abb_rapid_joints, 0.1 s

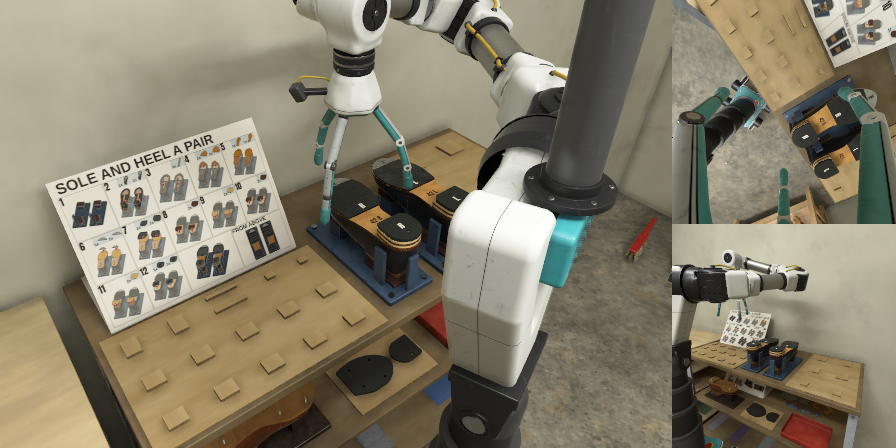R joints 99 52 -74 128 -73 104 -19, 326 -146 297, 1 0 -100, 13 -99 0, 175, tips 0 -97 200, 84 48 200, -84 48 200. Torso joints 362. Base. Camera -67 510 823, 42 -66 -62, -84 -54 0
MoveAbsJ [99.3,51.7,-74.1,127.7,-73.2,104.1,-18.5], vmax, fine, tool0;
g_MoveTo 174.9;
Set_thumb [0.0,-96.5,199.6];
Set_index [84.0,48.2,199.8];
Set_middle [-83.8,48.1,199.6];
Set_torso [362.4];
Set_base [0.0,0.0,0.0];

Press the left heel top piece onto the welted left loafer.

Stop;
